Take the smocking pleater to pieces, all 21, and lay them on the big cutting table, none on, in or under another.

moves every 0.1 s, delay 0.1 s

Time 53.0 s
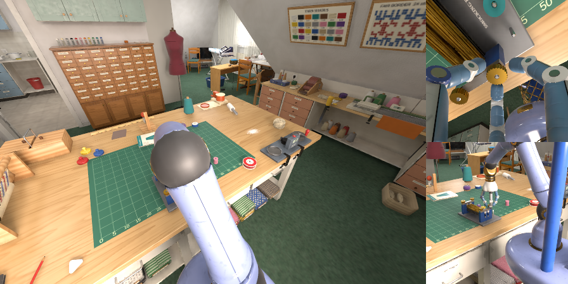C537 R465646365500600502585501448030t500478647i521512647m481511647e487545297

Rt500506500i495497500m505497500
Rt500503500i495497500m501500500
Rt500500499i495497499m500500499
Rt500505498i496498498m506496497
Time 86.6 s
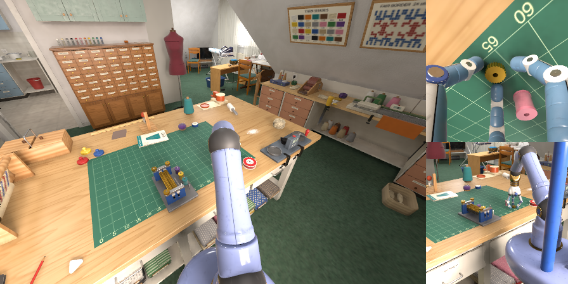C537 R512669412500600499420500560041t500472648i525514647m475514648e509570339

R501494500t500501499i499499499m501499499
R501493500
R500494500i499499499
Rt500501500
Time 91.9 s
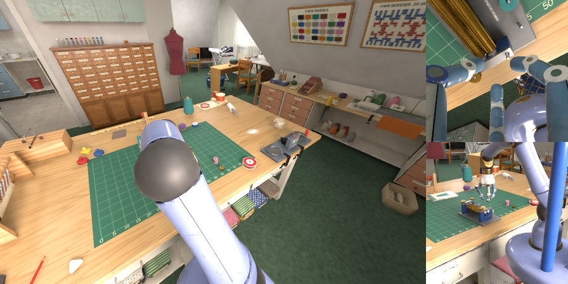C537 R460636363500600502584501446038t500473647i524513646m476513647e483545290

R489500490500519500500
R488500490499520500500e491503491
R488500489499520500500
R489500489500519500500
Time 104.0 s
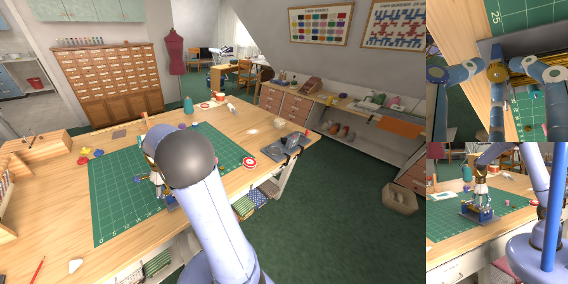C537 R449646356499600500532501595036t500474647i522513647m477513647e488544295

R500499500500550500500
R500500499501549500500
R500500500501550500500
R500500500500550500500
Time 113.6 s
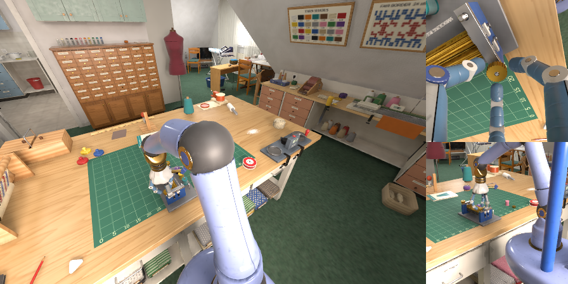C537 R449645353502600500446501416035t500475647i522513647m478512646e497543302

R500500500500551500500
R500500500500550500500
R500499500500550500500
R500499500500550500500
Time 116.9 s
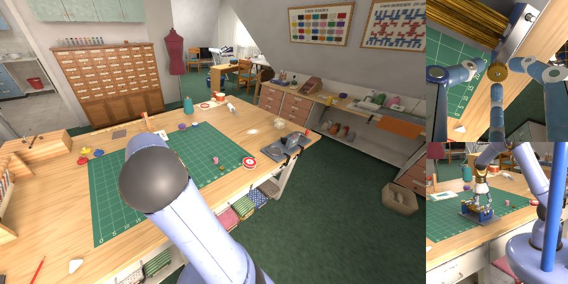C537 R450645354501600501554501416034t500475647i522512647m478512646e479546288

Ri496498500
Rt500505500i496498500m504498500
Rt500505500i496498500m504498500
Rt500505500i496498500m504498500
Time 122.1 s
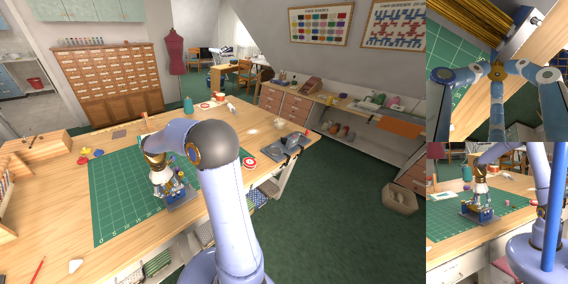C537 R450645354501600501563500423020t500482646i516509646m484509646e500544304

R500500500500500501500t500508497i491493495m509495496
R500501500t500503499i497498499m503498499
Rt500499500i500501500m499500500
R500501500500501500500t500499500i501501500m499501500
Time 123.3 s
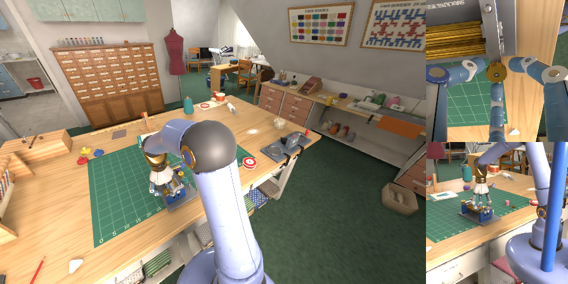C537 R450645353501600501479501402035t500474647i522513647m478512646e498543302

R500500500499550500500
R500500501500550500500
R499499500500550500500
R500499500500550500500
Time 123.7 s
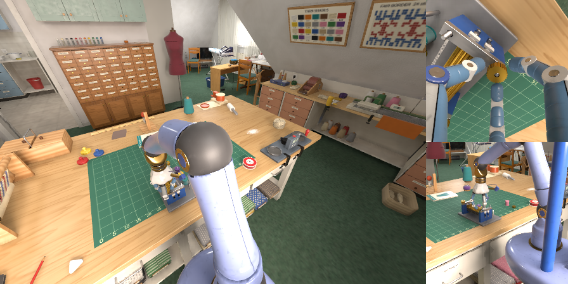C537 R448645353501600499418500442035t500474647i522513647m478513646e496543301

R500500500500550500500
R500500500500550500500
R500500500500550500500
R500499500500549500500
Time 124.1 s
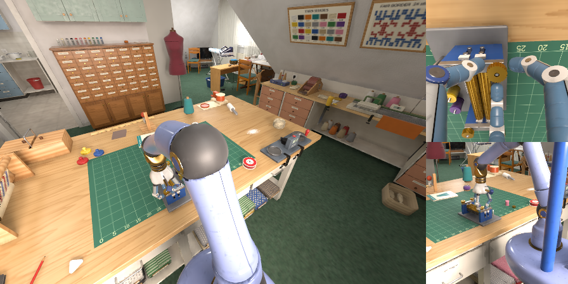C537 R448645354500600499401500513035t500474647i522513647m478513646e494543299

R500499500499549500500
R501500500499549500500
R501501500500550500500
R500500499500550500500
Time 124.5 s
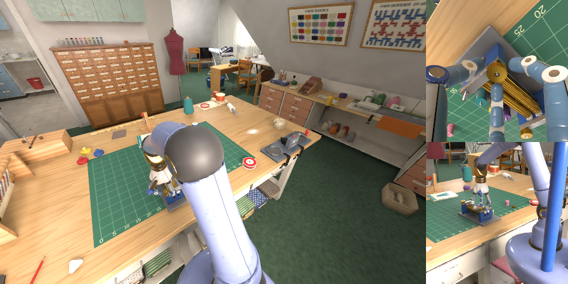C537 R448645355499600499435501576035t500474647i522513647m478513646e492543297

R500500499500550500500
R500500500500550500500e492501493
R500500500500549500500
R500499500500550500500
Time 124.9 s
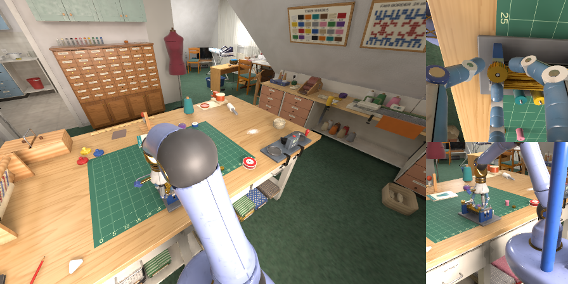C537 R448645355498600499504501600035t500474647i522513647m478513646e489544295

R500500501500550500500
R500500500500550500500
R500500500500550500500
R501500500500550500500
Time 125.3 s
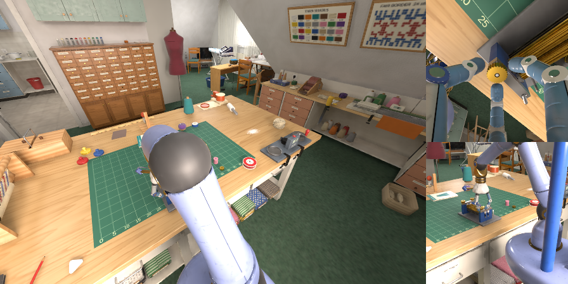C537 R449645356498600500571501571035t500474647i522513647m478513646e487544294

R500500500500550500500
R500500499500550499500
R500500500500550499500
R500500500500550500500
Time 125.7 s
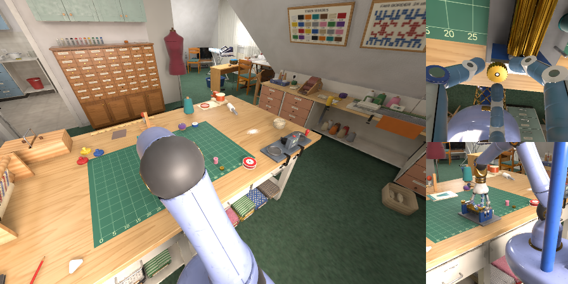C537 R450645355500600501600500504035t500474647i522513647m478513646e484545292

R500500500500550500500
R500500500500549500500
R500500500501544500500
R501500500500538500500
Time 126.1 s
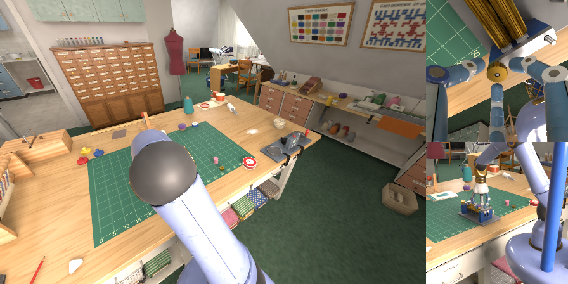C537 R451645354500600502578501438035t500474647i522513647m478513646e481545289

R500499500500529500500
R500500500500520500500
R500500500500511500500
hold
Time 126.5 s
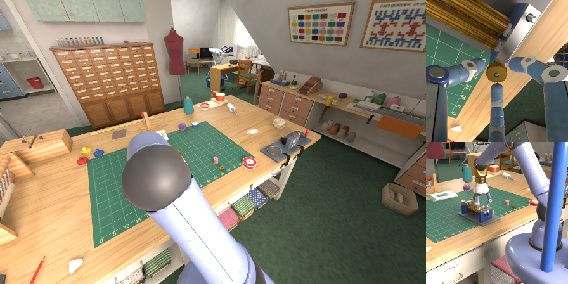C537 R450645354500600501554501416035t500474647i522513647m478513646e480546288

hold
hold
Rt500505500i495497500m504498500
hold
Rt500505500
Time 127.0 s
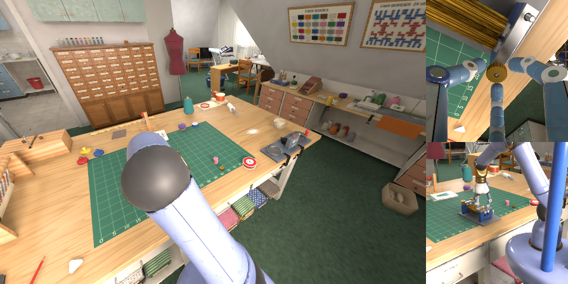C537 R450645354501600501554501416029t500478647i519511647m480512646e479546288

Rt500505500i495497500m504498500
Rt500505500i495497500m504498500
Rt500500499i495497500m504498500
Rt500503498i496498498m502498499
Rt500508496i490495494m508495495
Rt500514494i485492491m514492492
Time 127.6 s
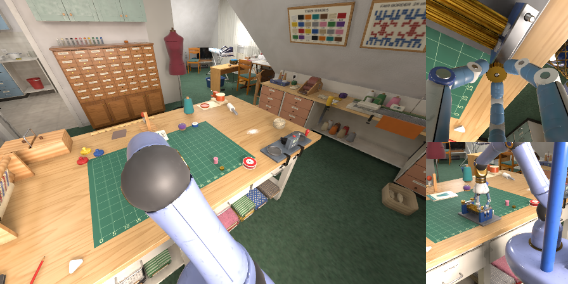C537 R451645354501600501554501416021t500481646i515509647m483510646e479546288

Rt500515494i483490490m516491491
hold
Rm515492492
Rt500513494
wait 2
R500499499500493500500
R500499499500484500500
R500499500500474500500
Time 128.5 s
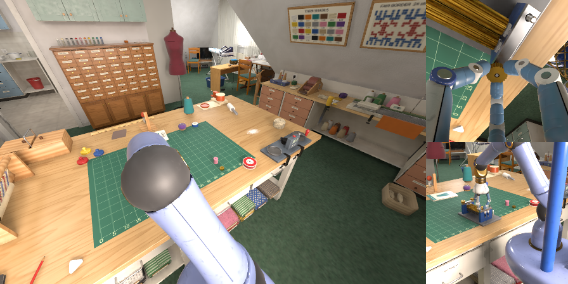C537 R451645354501600501560501420020t500482646i515509647m483509646e480546288

R500499500500466500500
R500499500500458500500
R500499500500453500500
R500499500500450500500
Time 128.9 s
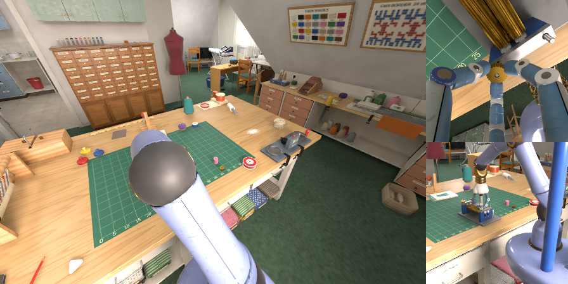C537 R451645355500600502593501462020t500482646i515509647m483509646e483545291

R500498500500450500500i484488490m516493492
R500498500500451500500
R501498500500450500500
R501498500500450500500
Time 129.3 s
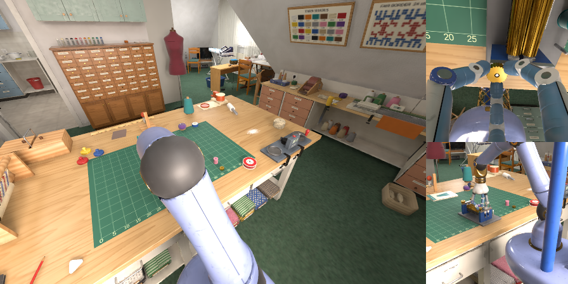C537 R450645356499600501594500535020t500482646i515509647m484509646e486544293

R500498499500450500500
R500498500500450500500
R500498500499450500500
R501498500499450500500
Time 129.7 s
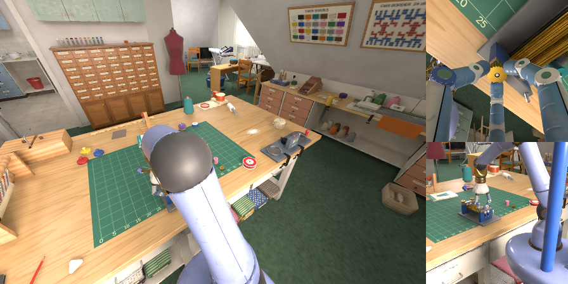C537 R449645356499600500546500589020t500482646i515509647m484509646e489544295

R501498500500450500500
R500498500500450500500
R500498500500450500500
R500498500500450500500
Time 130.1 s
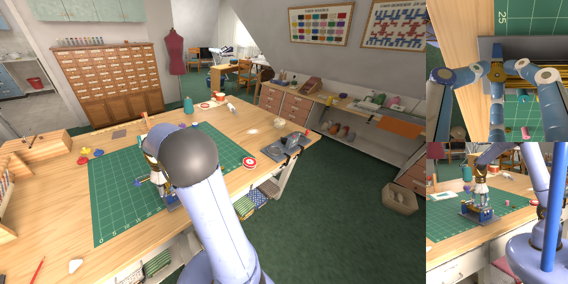C537 R448645355499600499473501596020t500482646i515509647m484509646e491543297

R501498500500450500500
R500498500500450500500
R500498500500450500500
R500497500500450500500m516494492
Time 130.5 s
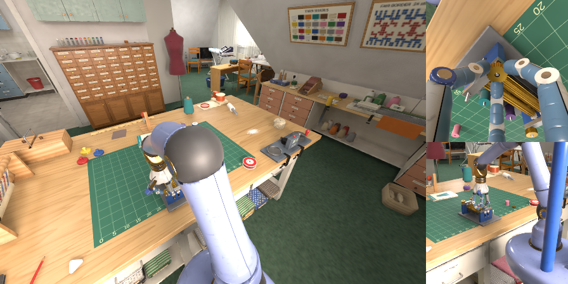C537 R448645354500600499415501553020t500482646i515509647m484509646e493543298

R500497500500450500500
R500498500500451500500
R500498500500450500500e502500501
R500497500500450500500
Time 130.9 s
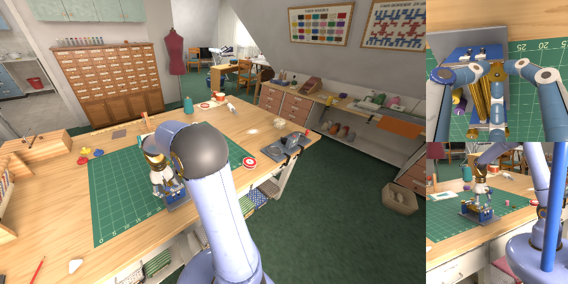C537 R448645354501600499400501490020t500482646i516509647m484510646e495543299

R500498499500450500500
R500498499500451500500
R500498499500450500500
R500498499500449500500
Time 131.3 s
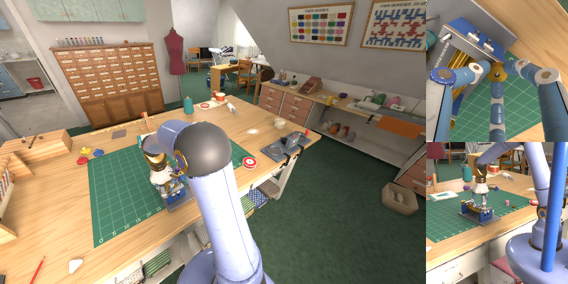C537 R449645353502600500440501420020t500482646i516508647m484510646e497543301

R500498499500450500500
R500498499500450500500
R500497499500451500500
R501497500500455500500
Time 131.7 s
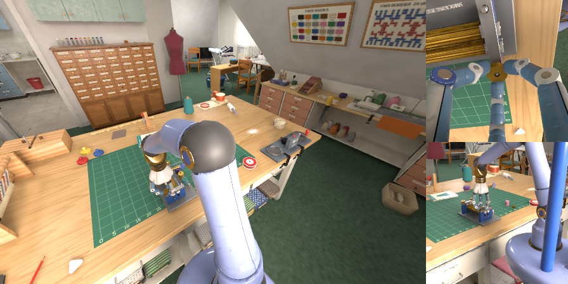C537 R450645353501600501510501401020t500482646i516508647m484510646e499543303

R501499500500461500500
R500500500500471500500
R500500500500480500500
R500500500500489500500m514493493
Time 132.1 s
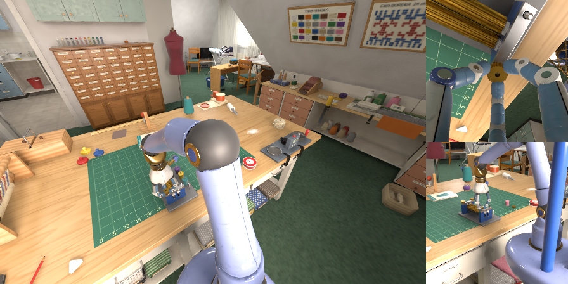C537 R450644354501600502558501419020t500482646i516508647m485510646e500544304

R500500500
hold
hold
R500498500
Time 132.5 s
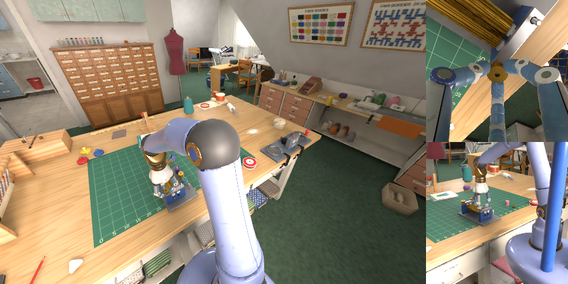C537 R450644354501600502563501423020t500482646i516508647m485510646e500544304

R500496500
R500495500
R500495501
R500494501
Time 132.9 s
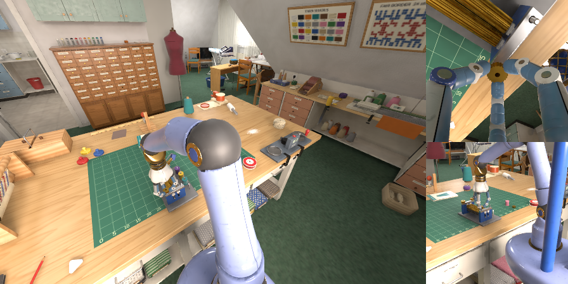C537 R450643354501600502563501422020t500482646i516508647m485510646e501543303

R500493500i482490489m513493493
R500492499
R500492500
R500492500500502500500
